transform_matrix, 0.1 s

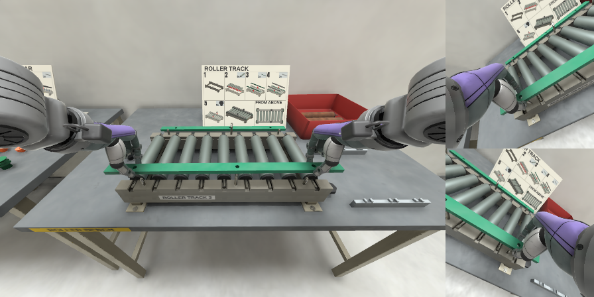R 448 -214 951, 0 0 -100, 100 1 0, 10, tips 16 30 124, 16 66 125, 7 45 62, -11 43 55. L 444 205 951, 0 0 -100, -100 -1 0, 10, tips 15 -30 124, 15 -66 125, 7 -45 63, -10 -43 56. Base. Head 0 39. Camera 203 0 1200, 78 0 -63, 0 -100 0
right matrix: -0.006 1.000 -0.003 0.448 1.000 0.006 0.001 -0.214 0.001 -0.003 -1.000 0.951; gripper: 0.010; thumb: 0.016 0.030 0.124; index: 0.016 0.066 0.125; middle: 0.007 0.045 0.062; ring: -0.011 0.043 0.055
left matrix: 0.006 -1.000 0.002 0.444 -1.000 -0.006 0.002 0.205 -0.002 -0.002 -1.000 0.951; gripper: 0.010; thumb: 0.015 -0.030 0.124; index: 0.015 -0.066 0.125; middle: 0.007 -0.045 0.063; ring: -0.010 -0.043 0.056
base: 0.000 0.000 0.000
head: 0.001 0.678

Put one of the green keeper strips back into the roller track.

right matrix: -0.005 1.000 -0.002 0.448 1.000 0.005 0.001 -0.214 0.001 -0.002 -1.000 0.947; gripper: 0.000; thumb: 0.018 0.047 0.119; index: 0.018 0.048 0.120
left matrix: 0.006 -1.000 0.001 0.444 -1.000 -0.006 0.003 0.205 -0.003 -0.001 -1.000 0.948; gripper: 0.000; thumb: 0.016 -0.045 0.119; index: 0.017 -0.050 0.120
